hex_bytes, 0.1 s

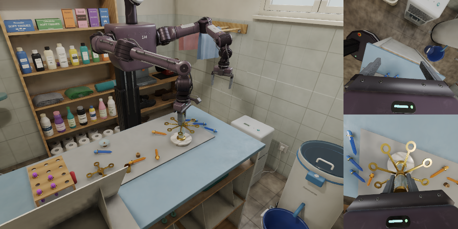R 59 569 936, 0 100 0, -49 0 -87, 31. L 330 496 1279, 0 100 0, 85 0 -53, 110. Base. Camera 1521, 1 49 87, 100 -1 0

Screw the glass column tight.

8008078087FE7FF97FD787FF806804800800800000800800800
